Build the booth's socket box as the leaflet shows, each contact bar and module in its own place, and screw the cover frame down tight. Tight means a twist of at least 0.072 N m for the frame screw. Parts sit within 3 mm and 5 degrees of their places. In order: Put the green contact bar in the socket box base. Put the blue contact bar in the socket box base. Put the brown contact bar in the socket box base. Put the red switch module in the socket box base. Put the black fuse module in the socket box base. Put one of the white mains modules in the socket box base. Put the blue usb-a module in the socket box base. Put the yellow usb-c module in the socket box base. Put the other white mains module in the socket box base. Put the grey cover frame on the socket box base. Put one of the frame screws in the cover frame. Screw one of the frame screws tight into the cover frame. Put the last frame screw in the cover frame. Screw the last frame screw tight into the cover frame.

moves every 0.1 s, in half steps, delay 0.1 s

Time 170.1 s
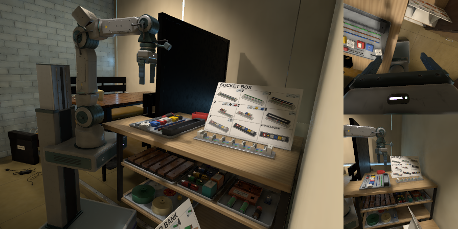C513 R475517463500600500476500403110e395469500

hold
B499500494
B498500479
R499500498 B496500459
B494500445
B493500443
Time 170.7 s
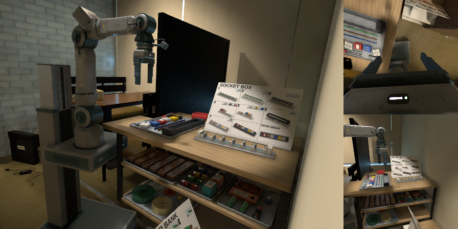C513 R472517459500600500471500404110e394469499

B495500455
B497500475
B499500493
R501500502 B500500500
B500500499
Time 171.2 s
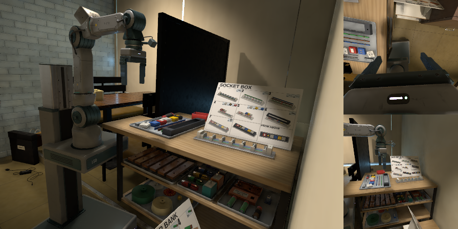C513 R463517448500600500459500409110e391469498

B500500496
B499500494
B499500491
B499500489
B499500488
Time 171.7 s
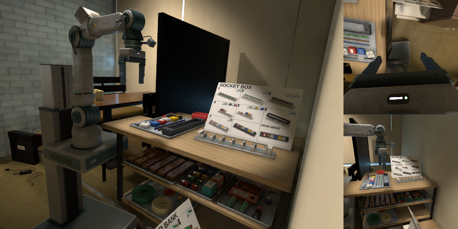C513 R462517447500600500457500410110e391469498

B498500487
B498500486
B498500485
B499500484
B498500483
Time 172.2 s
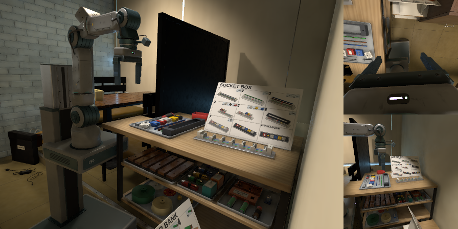C513 R458517443500600500453500412110e390469498

B498500482
B498500482
B498500481
B498500481
B498500480
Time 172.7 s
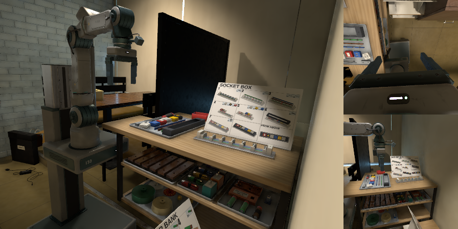C513 R453517439500600500448500415110e389469497

B498500481
B498500481
B498500481
B498500481
B498500482
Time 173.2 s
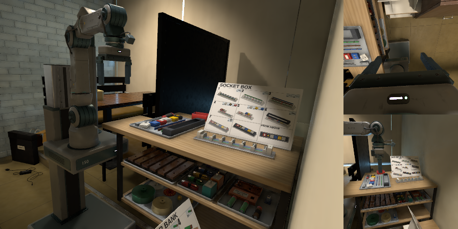C513 R448517434500600500442500418110e387469497

B498500483
B498500484
B498500484
B498500486
B498500487
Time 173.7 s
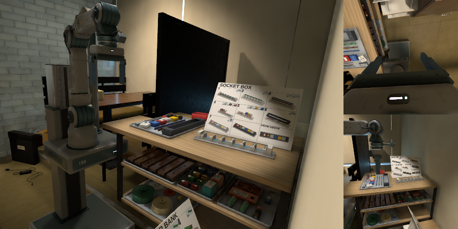C513 R442517431500600500437500422110e386469497

B499500488
B499500489
B499500491
B499500493
B499500494
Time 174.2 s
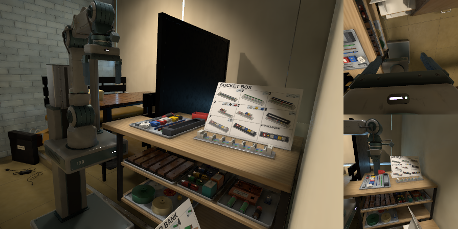C513 R439517429500600500435500424110e385469497

B500500495
hold
hold
hold
hold
hold
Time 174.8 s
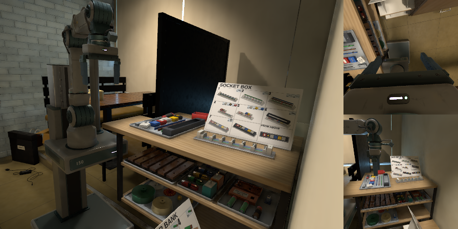C513 R438517428500600500434500425110e384469497

hold
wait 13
B496500500
B485500500
B470500500
B456500500
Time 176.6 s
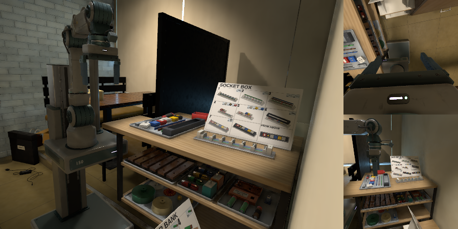C513 R437517429500600500434500425110e383469498

B445500501
B438500501
B434500501
B435500500
B441500501
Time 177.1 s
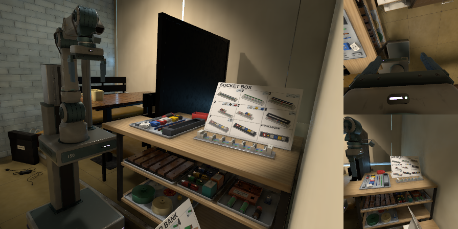C513 R419517445500600500434500425110e363469516

B450500501
B462500501
B477500500
B492500498
B501500493
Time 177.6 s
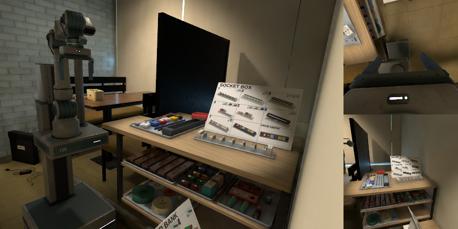C513 R399517463500600500434500425110e345469531

B504500484
B504500473
B505500462
R499500498 B506500453
B508500445
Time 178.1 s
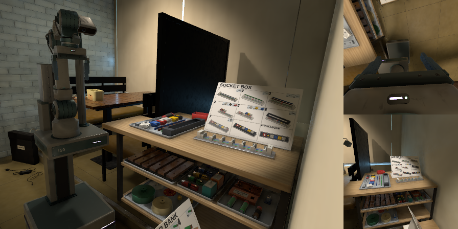C513 R395517458500600500429500429110e345469529

B509499438
R499500498 B510499431
B510499425
B511499420
B512499416
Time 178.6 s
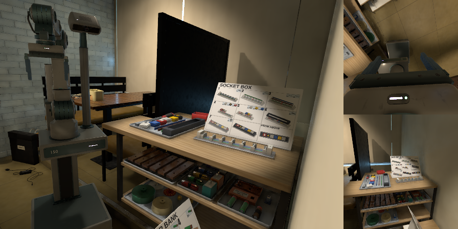C513 R378517443500600500416500446110e345469524

B512499413
B512499411
R498500501 B512499410
B513499411
B512499413
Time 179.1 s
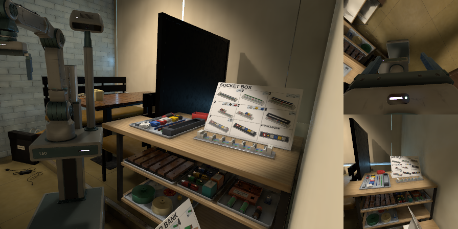C513 R350517430500600500404500474110e344469517

B512499416
B511499421
B511499426
B509499433
B508499440
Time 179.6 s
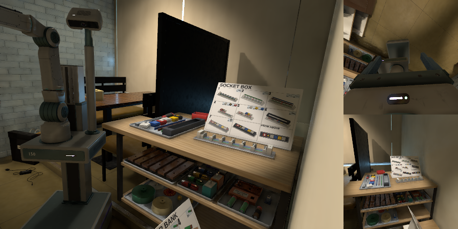C513 R324517426500600500400500499110e340469511

B507499448
B506499457
R502500499 B505499466
B504499476
B502500486
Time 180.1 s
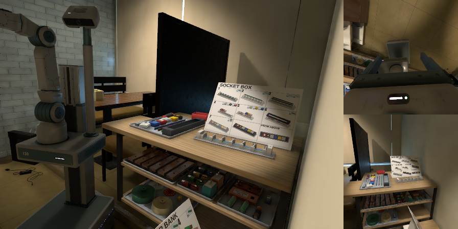C513 R304517427500600500402500519110e337469508

R502500499 B503500496
B510500506
B524500515
B540501525
B553501534
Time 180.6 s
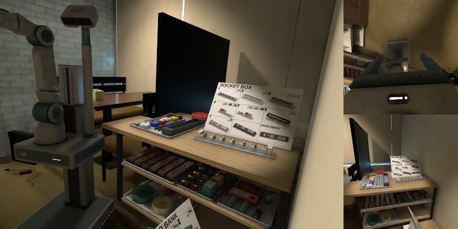C513 R302517424500600500402500521110e336469504

B561502539
R502500499 B565502540
B565503541
B561502538
B554502534
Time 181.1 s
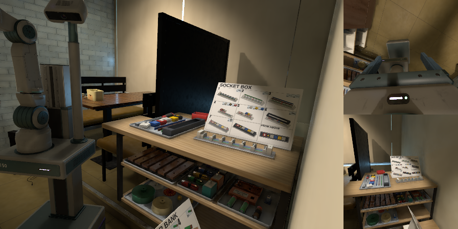C513 R309517394500600500401500510110e333469474

B543501525
B529501518
B513501508
R498498504
hold
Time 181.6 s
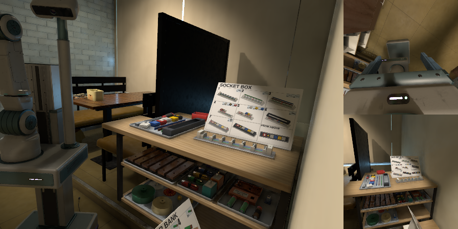C513 R318517369500600500400500500110e334469455

hold
hold
hold
hold
hold
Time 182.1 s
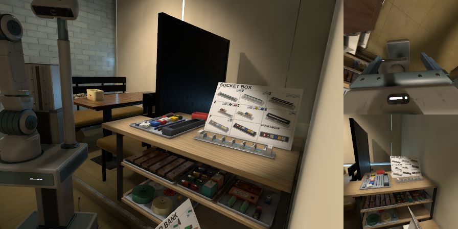C513 R317517369500600500400500500110e334469455

B500500500
B504500500
B509500500
B510500500
B506500501
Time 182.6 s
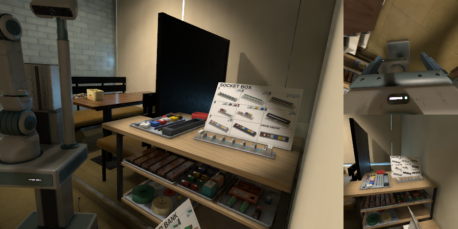C513 R318517367500600500400500500110e334469454

B503500504
B503500509
B505500515
B506500521
B508500526
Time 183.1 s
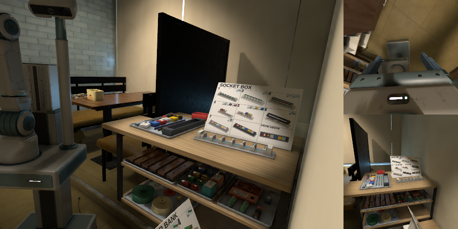C513 R319517365500600500400500499110e334469451

B510500530
R502500499 B512500535
B514500539
B515501545
B517501549
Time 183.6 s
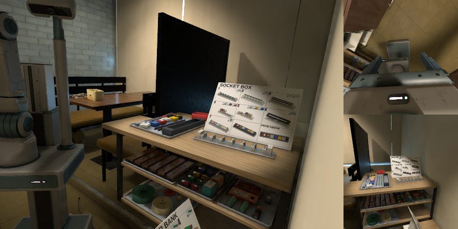C513 R331517359500600500401500488110e336469446

B518501554
B520501556
B521501561
B523501565
B524502570
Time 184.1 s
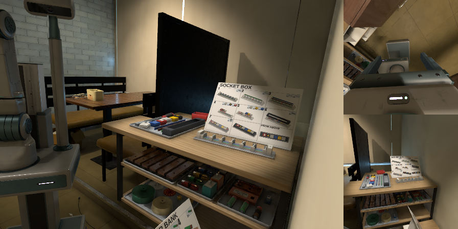C513 R353517351500600500405500469110e341469437

B525502573
B526502576
R501500502 B527502577
B528502581
B529502584
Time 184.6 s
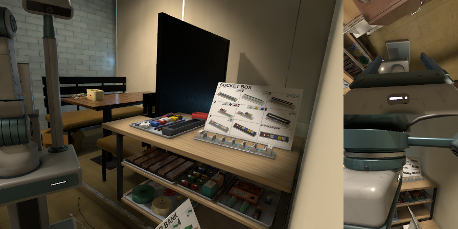C513 R387517346500600500417500444110e351469427

B530503586
B530503589
B531503590
B531503590
B532503591
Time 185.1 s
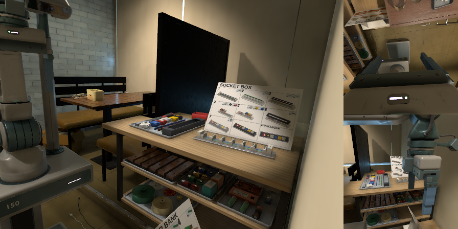C513 R424517353500600500438500421110e364469419

B532503593
B532503593
B532503594
B532503594
B532504593
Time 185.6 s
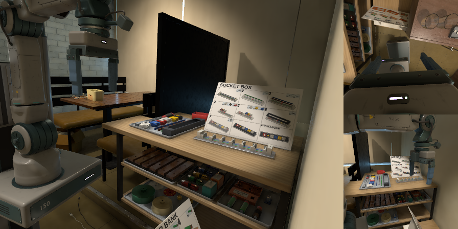C513 R456517369500600500464500407110e381469415

B532504593
B532503591
B531503588
B530503588
B530503588
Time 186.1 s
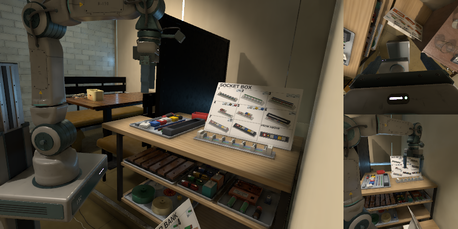C513 R486517400500600500499500400110e399469416

B529503585
B529503582
B528503580
B527503577
B525503573
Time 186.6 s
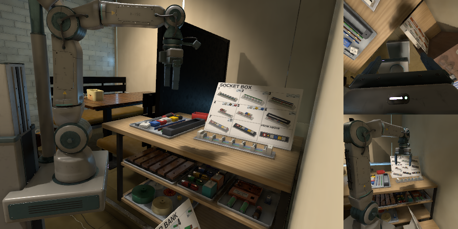C513 R501517433500600500528500404110e413469423

B524503570
B523503566
B522503562
B520502557
B519502553
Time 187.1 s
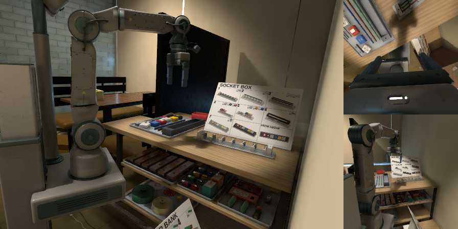C513 R506517462500600500551500414110e424469431

B517502549
B516502546
B514502540
B513502536
R502500499 B511502531
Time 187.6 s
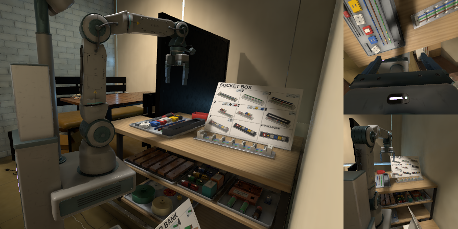C513 R505517483500600500565500424110e430469439

B509502527
B507502522
B506502518
B504502513
R502500499 B502502508
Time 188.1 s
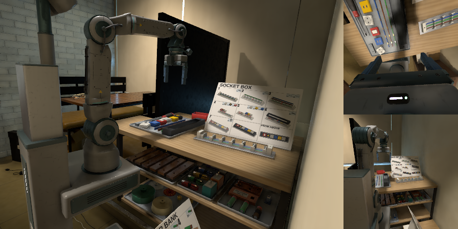C513 R504517493500600500571500429110e432469443

B502502506
B509502514
B517502523
B519502521
B512501505
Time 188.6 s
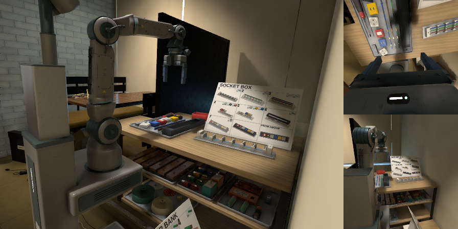C513 R504517502500600500575500434110e434469447

hold
hold
hold
hold
hold
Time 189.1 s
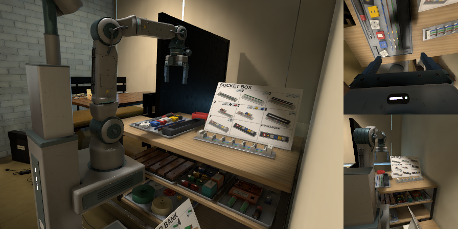C513 R505517502500600500575500433110e436469449

hold
hold
hold
hold
B500500500
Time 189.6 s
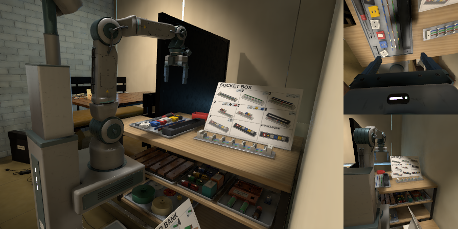C513 R505517503500600500575500434110e436469449

R500496500
R500488500e500488500
R500478500e500476500
R500466500e500462500
R500456500e500458500
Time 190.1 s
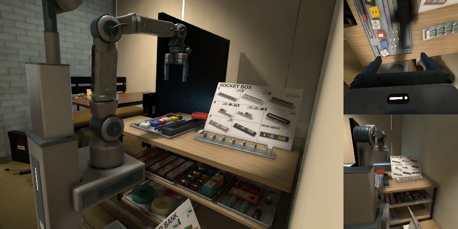C513 R505514503500600500575500434110e436467449

R500446500e501454502
R500444500e501454502
R500450500e500454500
R500454500e500454500
R500456500e500454500
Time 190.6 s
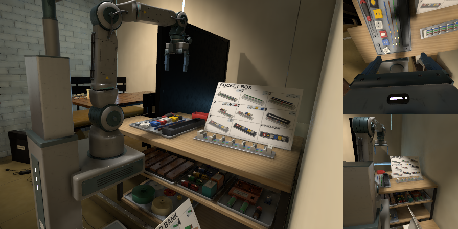C513 R505501503500600500575500434110e436456449

R500454500e500454500
R500454500e500454500
R500452500e500454500
R502452499e500454500
R500454500e500454500
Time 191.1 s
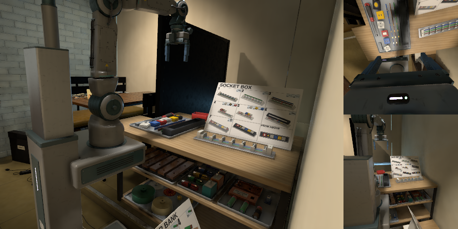C513 R505489503500600500575500434110e436444449

R500456500e500454500
R500456500e500454500
R500454500e500454500
R500456500e500454500
R500456500e500454500
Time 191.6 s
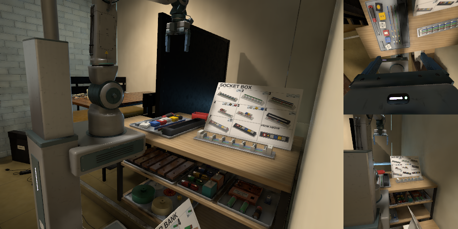C513 R505478503500600500575500434110e436433449

R500454500e500454500
R500456500e500454500
R500464500e499454498
R500478500e499466498
Re500482500
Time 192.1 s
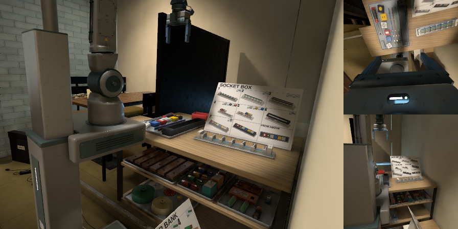C513 R505467503500600500575500434110e436421449

hold
R500498500
hold
hold
hold
R512506503502500499460
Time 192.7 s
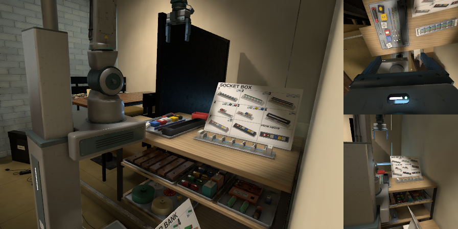C513 R505467503500600500575500434110e436419449

R526516505505502496460
R545528507507502492460
R555536507508504491460
R565542507512504489460
R570546507513504488482
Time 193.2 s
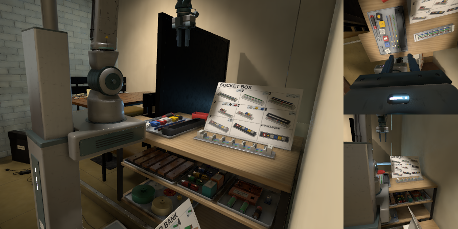C513 R513472504504600504574500433038e438419451

R573548508513504488500
R576548511512504486500
R577548513512504486500
R577546513514504485500
R577546513515506486500
